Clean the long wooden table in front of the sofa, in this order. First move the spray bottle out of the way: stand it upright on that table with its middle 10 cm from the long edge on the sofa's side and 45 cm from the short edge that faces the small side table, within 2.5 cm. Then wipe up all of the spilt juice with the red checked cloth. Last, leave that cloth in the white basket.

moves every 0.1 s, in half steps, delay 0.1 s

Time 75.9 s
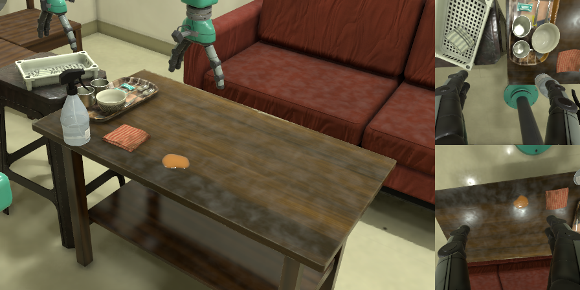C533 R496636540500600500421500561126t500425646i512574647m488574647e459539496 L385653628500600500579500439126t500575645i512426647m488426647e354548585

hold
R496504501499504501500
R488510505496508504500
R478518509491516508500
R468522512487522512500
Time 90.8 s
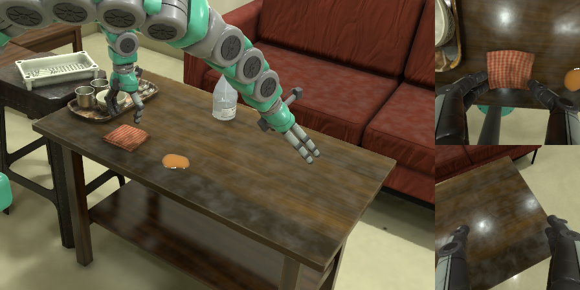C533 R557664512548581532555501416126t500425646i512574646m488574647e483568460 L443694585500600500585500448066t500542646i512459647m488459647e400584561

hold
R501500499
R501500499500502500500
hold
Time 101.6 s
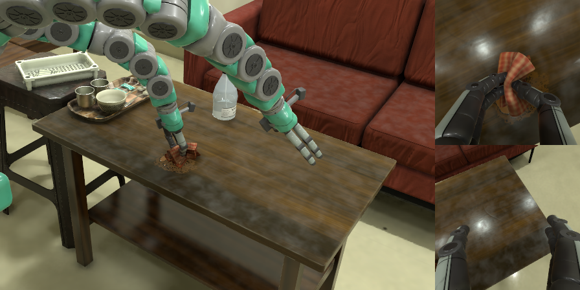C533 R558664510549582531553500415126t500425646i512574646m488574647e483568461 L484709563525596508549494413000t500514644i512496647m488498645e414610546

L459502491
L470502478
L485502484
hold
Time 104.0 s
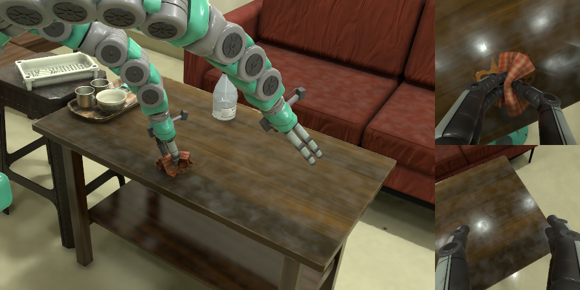C533 R558664510549582530553500415126t500425646i512574646m488574647e483568461 L482709550524597508549495413000t500514644i512496647m488498645e414603537

L542502505
L531504526
L512502540
L493502546
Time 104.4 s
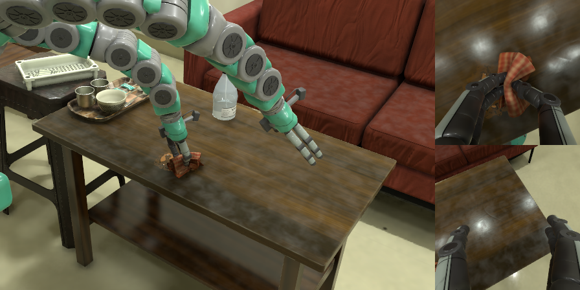C533 R558664510549582530553500415126t500425646i512574646m488574647e483568461 L489709552524597507548495413000t500514644i512496647m488498645e417611538

L477504547
L467506541
L457508530
L454506517
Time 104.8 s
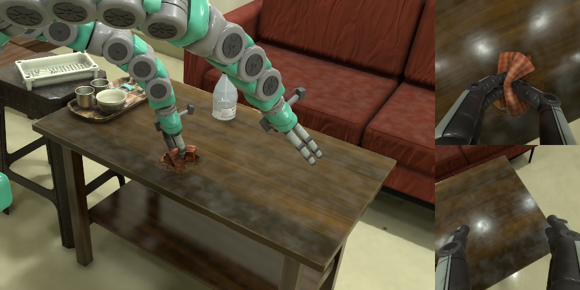C533 R558664510549582531553500415126t500425646i512574646m488574647e483568461 L484709560525597508549494413000t500514644i512496647m488499645e414609544

L463506498
L476506479
L499506466
L518506460
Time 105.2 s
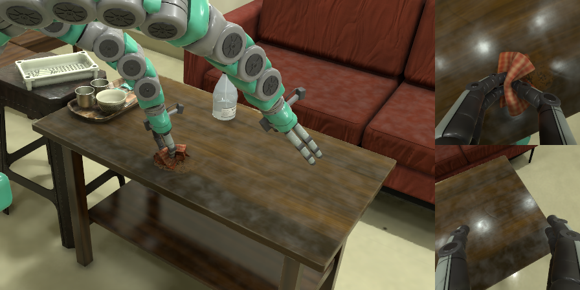C533 R558664511549582531553500415126t500425646i512574646m488574647e483568461 L478709559525596508549495413000t500514644i512496647m488498645e411603543

L533506459
R500500500 L543504467
L548504481
L545504500
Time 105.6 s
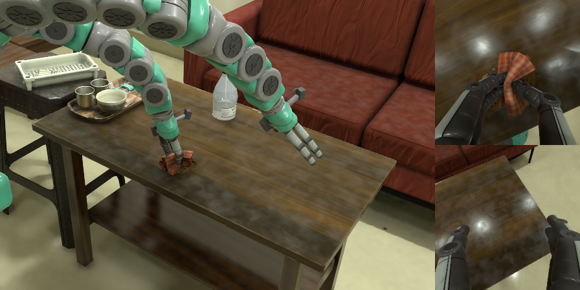C533 R558664510549582530553500415126t500425646i512574646m488574647e483568461 L485708552524597508549495413000t500514644i512496647m488498645e414606539

L524504521
R500500500 L502504536
L481504536
L467506526
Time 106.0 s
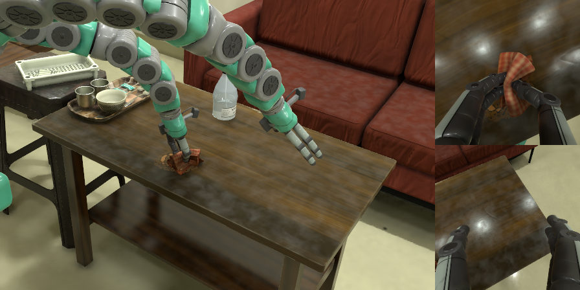C533 R558664510549582530553500415126t500425646i512574646m488574647e483568461 L488709555524597507549495413000t500514644i512496647m488498645e416611541

L458506508
L461506486
L478506469
L502506458e503504473
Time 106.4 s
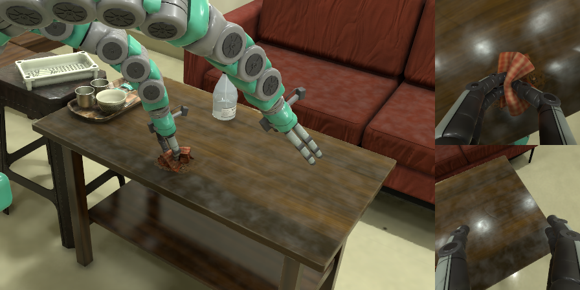C533 R558664510549582531553500415126t500425646i512574646m488574647e483568461 L480709556525596508549494413000t500514644i512496647m488498645e413605541

L521506454
R500500500 L532506461
L542504478
L544504501
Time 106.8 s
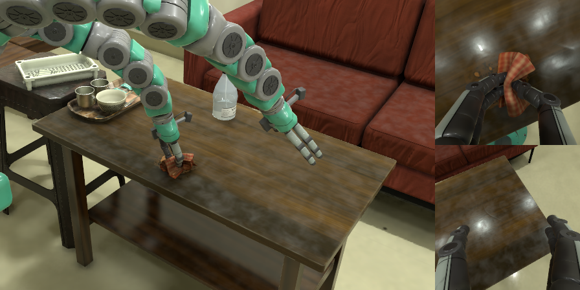C533 R558664510549582530553500415126t500425646i512574646m488574647e483568461 L485709548524597508548495413000t500514644i512496647m488498645e415606536

R500500500 L528502523
L509502537
L489502545
L474502542
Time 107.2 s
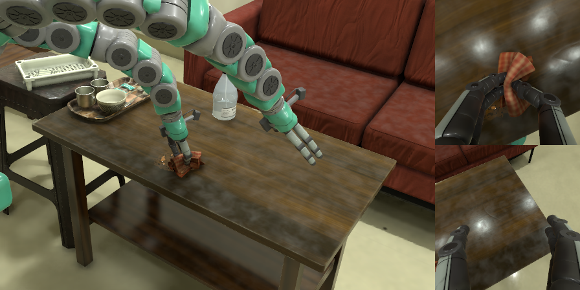C533 R558664510549582530553500415126t500425646i512574646m488574647e483568460 L489709552524597507548495413000t500514644i512496647m488498645e417612539

L461502537
L452502530
L449502518
L446504508
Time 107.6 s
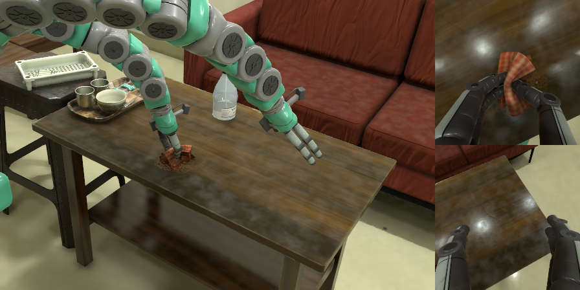C533 R558664510549582531553500415126t500425646i512574646m488574647e483568461 L480709560525596508549494413000t500514644i512496647m488499645e412606543

L445504520
L441504533
L438504542
L441506542
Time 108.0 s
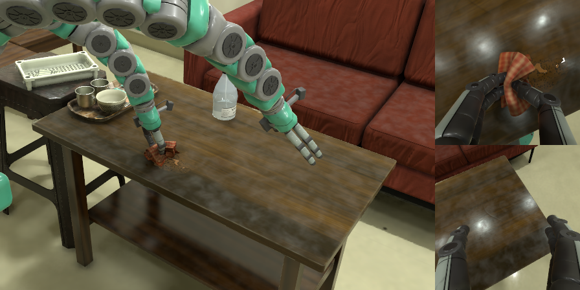C533 R558664510549582531553500415126t500425646i512574646m488574647e483568461 L468709565525596508549494413000t500514644i512496647m488499645e407599545

L448506535e470492524
L462504529
L479504516
L493504507
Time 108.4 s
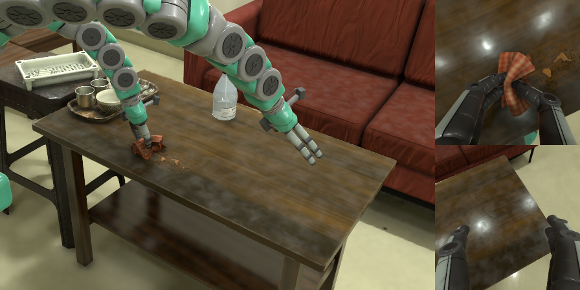C533 R558664510549582530553500415126t500425646i512574646m488574647e483568461 L459709571525597508549494413000t500514644i512496647m488499645e401596549

hold
hold
L516504488
L535504474
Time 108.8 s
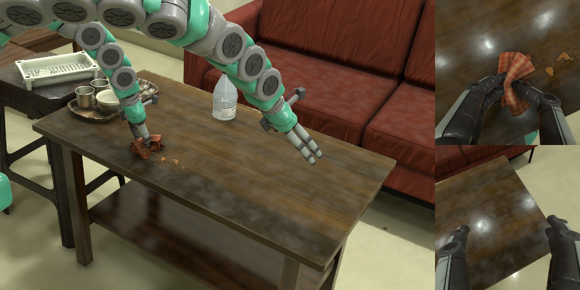C533 R558664510549582530553500415126t500425646i512574646m488574647e483568461 L458709572525597508549495413000t500514644i512496647m488499645e401596550

L555502459
R500500500 L564502454
L557504449
L550504450
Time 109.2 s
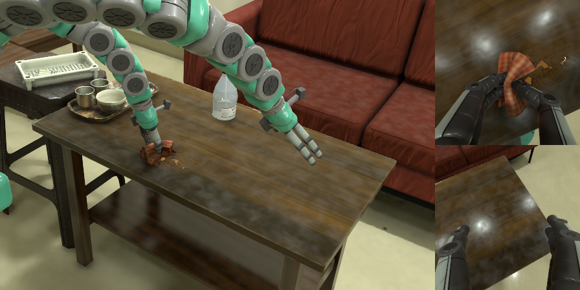C533 R558664510549582530553500415126t500425646i512574646m488574647e483568461 L468709565524597508549495413000t500513644i512496647m488498645e406599546

L546504456
L543504461
L543504461
L545504463
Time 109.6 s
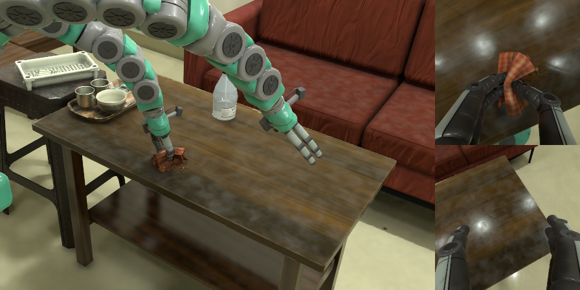C533 R558664510549582530553500415126t500425646i512574646m488574647e483568461 L478709555524597508549495413000t500513644i512496647m488498645e411602540

L549504467
L550504472
L552504483
L547502496
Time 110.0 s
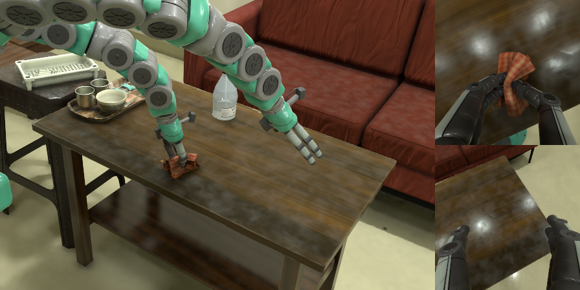C533 R558664510549582530553500415126t500425646i512574646m488574647e483568461 L487709549524597508549495413000t500513644i512496647m488498645e416608537

L523504520
L496504538
L474504542
R500500500 L464506538
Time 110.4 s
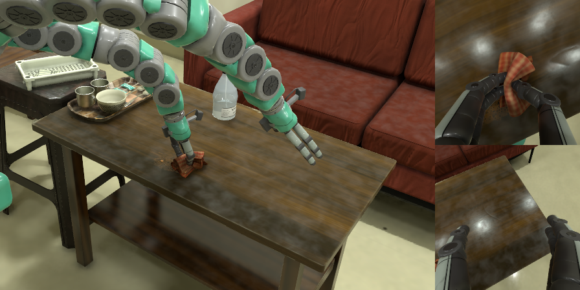C533 R558664510549582530553500415126t500425646i512574646m488574647e483568461 L490709553524597508549495413000t500514644i512496647m488498645e418613539

L456504534e474476525
L451504533
L449504527
L451504517
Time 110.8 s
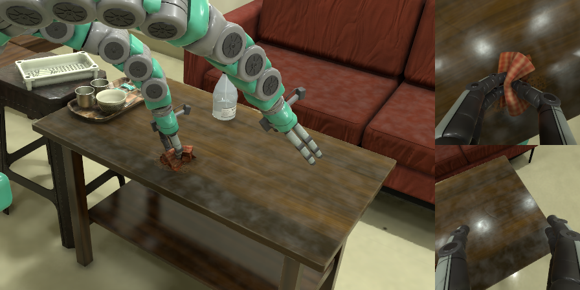C533 R558664510549582531553500415126t500425646i512574646m488574647e483568461 L482709559525596508549494413000t500514644i512496647m488499645e412607544

L460502498
L477504475
L498504462
L519506459
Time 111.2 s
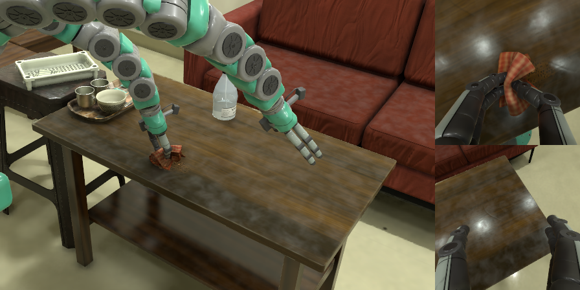C533 R558664511549582531553500415126t500425646i512574646m488574647e483568461 L474709558525596508549495413000t500514644i512496647m488498645e409601542

L535508458
L543508461
L550508463
L551508470
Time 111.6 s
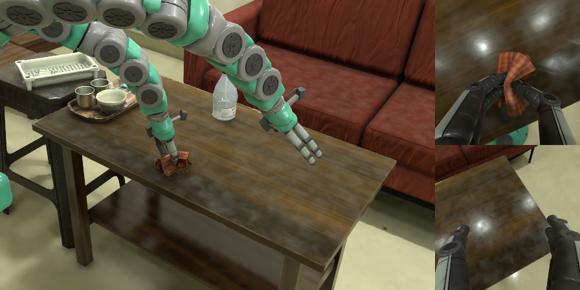C533 R558664510549582530553500415126t500425646i512574646m488574647e483568461 L481709550524597508549495413000t500513644i512496647m488498645e413604537

L540506491
L523504517
L501502534
L478502541
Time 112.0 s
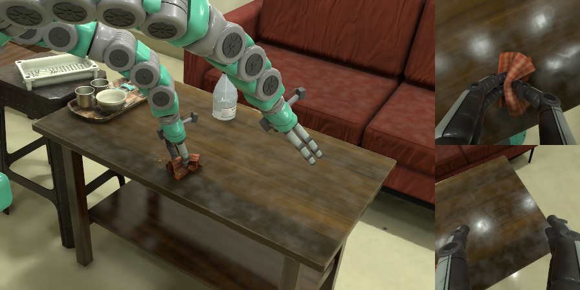C533 R558664510549582530553500415126t500425646i512574646m488574647e483568461 L488709549524597507549495413000t500514644i512496647m488499645e416610537

R500500500 L462502539
L459502532
L455504519
L457504506
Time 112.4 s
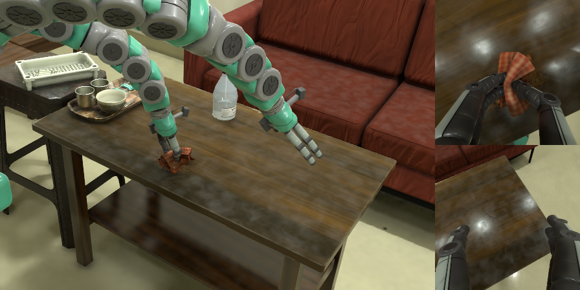C533 R558664510549582531553500415126t500425646i512574646m488574647e483568461 L480709556525597508549494413000t500514644i512496647m488499645e413605541

L485504486
L516504467
L538502461e518528481
R500500500 L547502466
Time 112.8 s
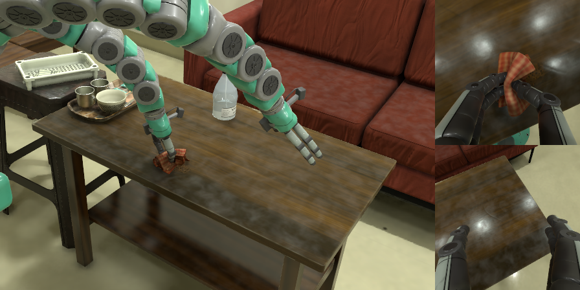C533 R558664510549582530553500415126t500425646i512574646m488574647e483568461 L479709553524597508549495413000t500514644i512496647m488498645e411602539

L551504473
L551504479
L546504494
L536504513
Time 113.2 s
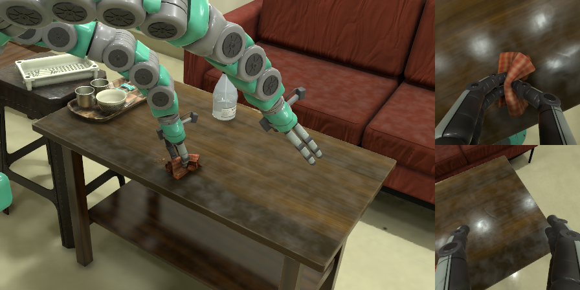C533 R558664510549582530553500415126t500425646i512574646m488574647e483568461 L489709548524597508548495413000t500514644i512496647m488498645e416610537

L513502529
L486502539
L472502547
L462500539
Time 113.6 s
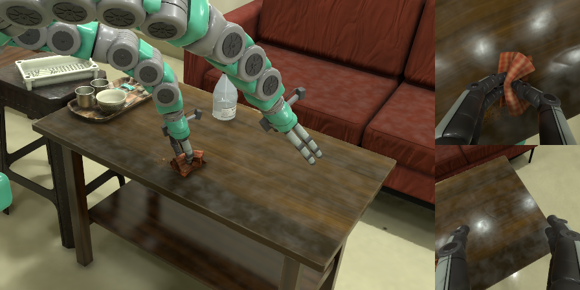C533 R558664510549582531553500415126t500425646i512574646m488574647e483568461 L490709554525597508548495413000t500514644i512496647m488499645e417614540

L458500537
L454500533
L452500524
L451502517
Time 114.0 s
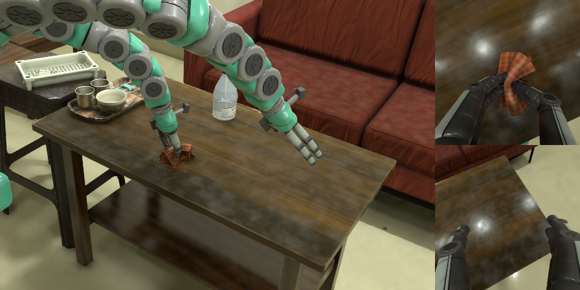C533 R558664510549582531553500415126t500425646i512574646m488574647e483568461 L481709561525596508549494413000t500513644i512496647m488498645e412607545

L445500520
L439502525
L437502532
L441502536e468484521
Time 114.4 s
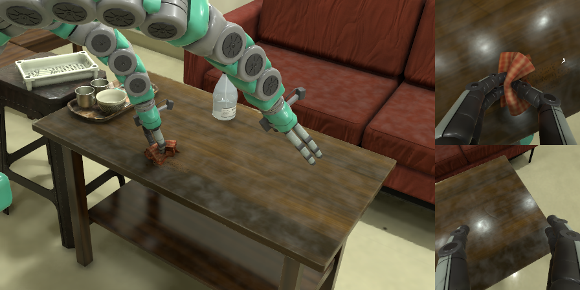C533 R558664510549582531553500415126t500425646i512574646m488574647e483568461 L468709566525596508549494413000t500514644i512496647m488498645e406600546

L452504530e472492520
L463504522
L481504512
L494504505
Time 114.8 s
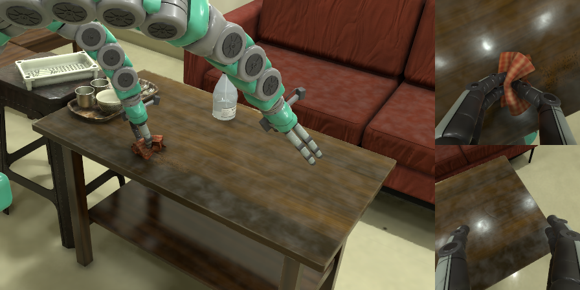C533 R558664510549582530553500415126t500425646i512574646m488574647e483568460 L459709572525597508549495413000t500514644i512496647m488499645e400596549

hold
hold
L497482505
L491458511
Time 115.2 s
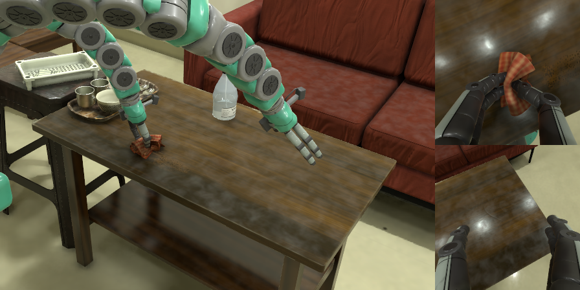C533 R558664510549582530553500415126t500425646i512574646m488574647e483568461 L458709572524597507549495413000t500514644i512496647m488499645e400596550

L488426519
L479408524500500503500
L468400534498500504500
L457404539497500505500
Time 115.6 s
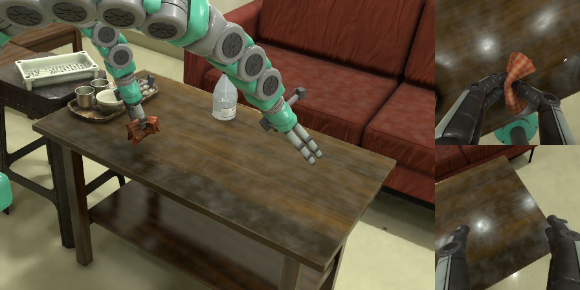C533 R558664510549582531553500415126t500425646i512574646m488574647e483568461 L454692576524597508549495413000t500513644i512496647m488498645e396584549

L450416550497500505500
L446434559498502507500
L436456573498502507500
L430474584498500507500
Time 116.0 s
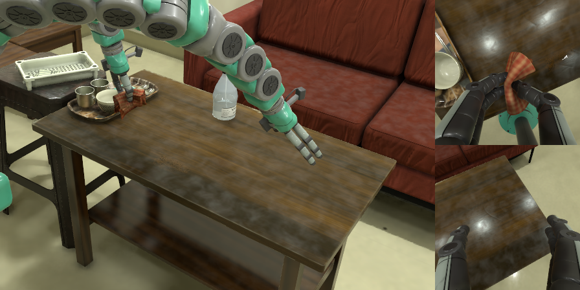C533 R558664510549582531553500415126t500425646i512574646m488574647e483568461 L443677588521597507548495413000t500513644i512496647m488498645e389570553

L427490589498500507500
L426498588498500507500
L423500585498500507500
L423498588498500507500
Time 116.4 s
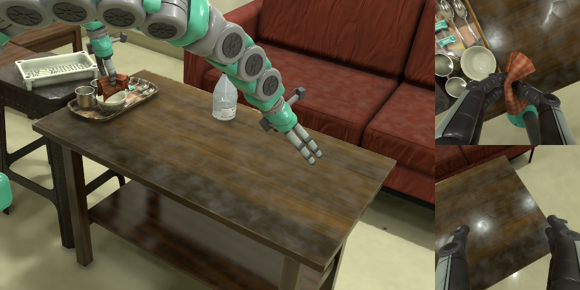C533 R558664510549582531553500415126t500425646i512574646m488574647e483568461 L429675604518598505548496413000t500513644i512496647m488498645e380566567

L424498589498500507500
L425498591498500507500
L424500586498500507500
L423502585500500506500
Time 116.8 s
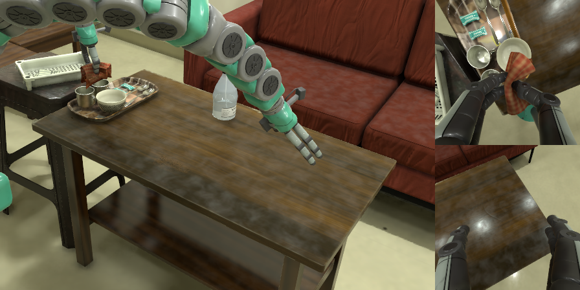C533 R558664510549582531553500415126t500425646i512574646m488574647e483568461 L410674626512599503548497413000t500513644i512496647m488498645e370567582

L427498584500500506500
L432494583500498506500
L429494582500498506500e444524561
L427496584500500506500
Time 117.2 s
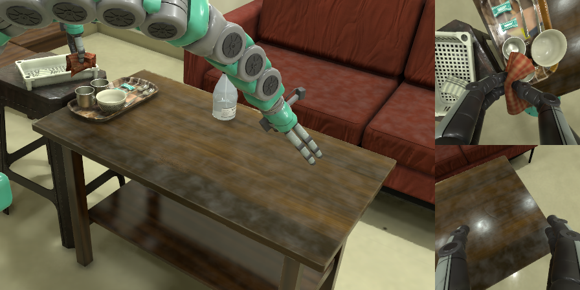C533 R558664510549582531553500415126t500425646i512574646m488574647e483568461 L395674644508600502549498413000t500513644i512496647m488498645e359571596

L426500582500500506500
L429500582498500504500
L429508585498500504500
R500500500 L430516581500500506500
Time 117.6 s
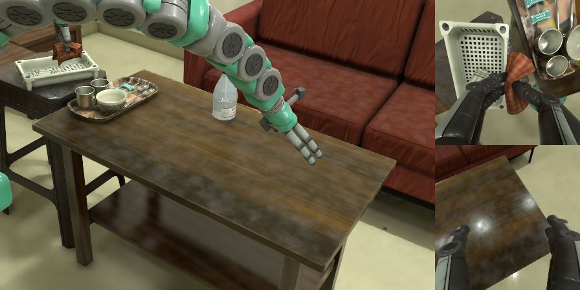C533 R558664510549582530553500415126t500425646i512574646m488574647e483568461 L379673661503600500549499413000t500513644i512496647m488498645e347578610

L441542563501500504500
L458568540500500503500
L472586522500500503500
L486584515
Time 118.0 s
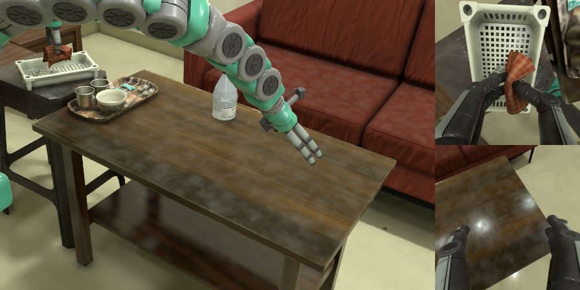C533 R558664510549582530553500415126t500425646i512574646m488574647e483568461 L367684674500600499549499413000t500513644i512496647m488498645e339592620

L497570503
L501546499
L501522499
L501508499
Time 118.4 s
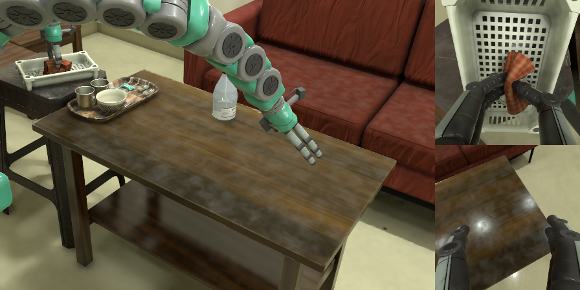C533 R558664510549582530553500415126t500425646i512574646m488574647e483568461 L366696675500600500549500413000t500513644i512496647m488498645e338604623

hold
hold
hold
Lt500475487i500520488m500517490
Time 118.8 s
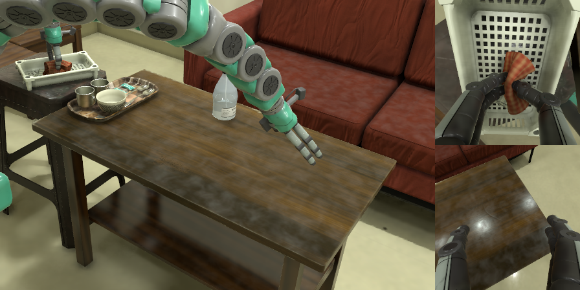C533 R558664510549582530553500415126t500425646i512574646m488574647e483568461 L366697675500600500549500413000t500513644i512496647m488498645e338604623

Lt500492495i500502496m500499498
Lt500515501i500479500m500477502
Lt500525501i500472500m500471501
Lt500527502i500471500m500471501
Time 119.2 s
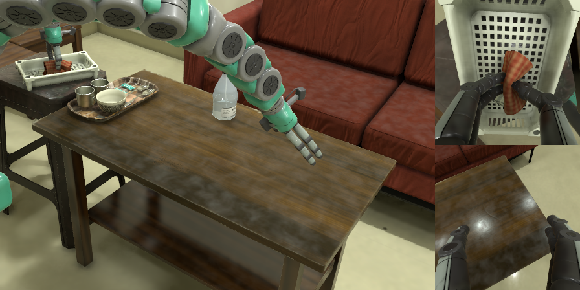C533 R558664510549582530553500415126t500425646i512574646m488574647e483568461 L366697675500600500549500413015t500519644i512486646m488486646e338604623

Lt500514501i500481500
Lt500504500i500491500
Li500497500
L500492500
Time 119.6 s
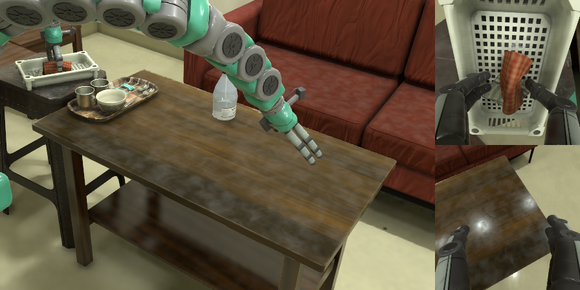C533 R558664510549582530553500415126t500425646i512574646m488574647e483568461 L366697675500600500549500413058t500539646i512463647m488464647e339604623

L500478500
L500456503e493476498
L498430504
L498414504
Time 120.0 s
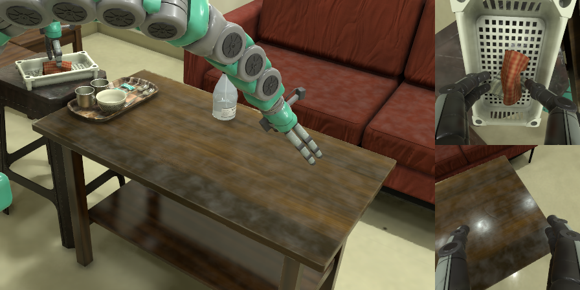C533 R558664510549582530553500415126t500425646i512574646m488574647e483568461 L366690675500600500549500413058t500538645i512463647m488463647e338601622

L497408503
L497410500
L501412499
L503426497
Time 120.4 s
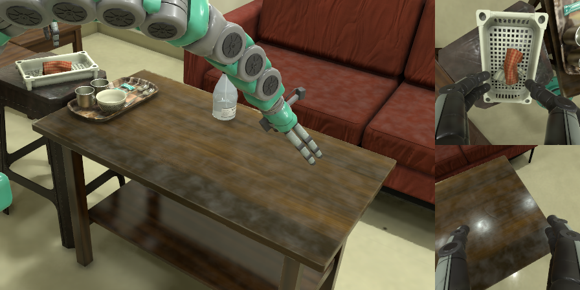C533 R558664510549582530553500415126t500425646i512574646m488574647e483568461 L365670676500600501549501413058t500538645i512463647m488463647e337588621

L501448499
L501468501
L500486500
hold
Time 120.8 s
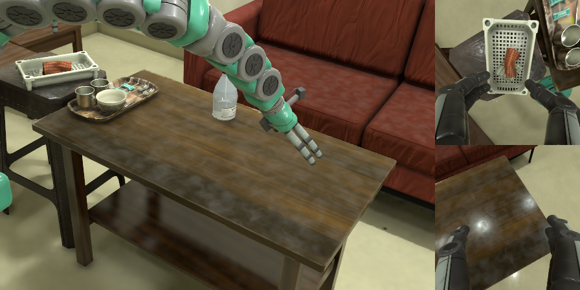C533 R558664510549582530553500415126t500425646i512574646m488574647e483568461 L366660675500600501549500413058t500538645i512463647m488463647e337581619

hold
hold
hold
hold
